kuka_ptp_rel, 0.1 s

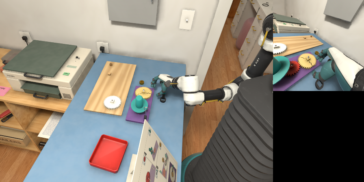R joints -9 3 109 -47 -78 94, 376 -377 67, 37 -20 -91, 5 -97 24, 43, tips 15 18 124, 23 76 125, 7 75 125, -10 40 66, -21 39 59. Torso joints 441. Base. Camera 700 273 783, -22 -67 -71, -95 30 2

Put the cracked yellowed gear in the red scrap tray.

PTP_REL {A1 1.29, A2 -0.26, A3 -1.15, A4 -0.86, A5 -1.55, A6 5.59}
GRIP(43.2)
